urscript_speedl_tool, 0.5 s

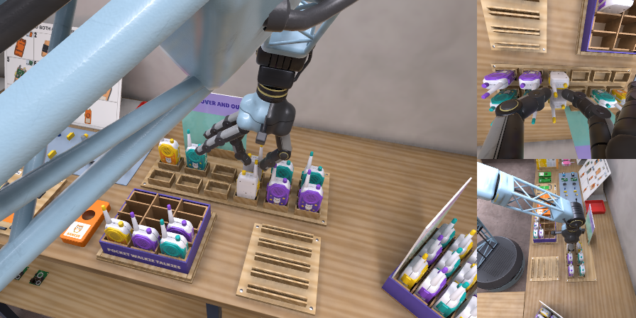R 55 508 559, -10 99 2, -97 -10 24, 18, tips 0 -22 176, 30 125 157, 0 20 177, -30 125 157. Camera 650, 2 67 74, 100 -3 0

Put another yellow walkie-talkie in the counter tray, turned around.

speedl(in_tool([-0.003, -0.001, 0.001, 0.00, 0.00, 0.00]), a=5)
rq_move(238)
set_thumb([0.000, 0.009, -0.001])
set_index([0.000, 0.000, 0.000])
set_middle([0.000, -0.008, 0.000])
set_ring([0.000, 0.000, 0.000])
